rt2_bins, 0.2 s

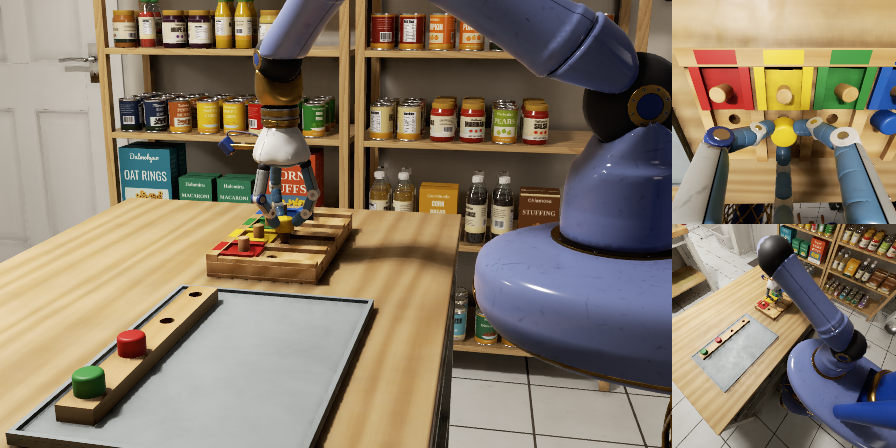R 538 -194 70, -1 -1 -100, -50 -87 2, 25, tips 0 -20 145, 18 10 146, -18 10 146. Base. Camera 227 916 384, 19 -94 -27, -98 -20 0

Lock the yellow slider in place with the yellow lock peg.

0 128 128 125 128 128 128 237 128 128 128 128 128 128 128 128 128 128 128 128
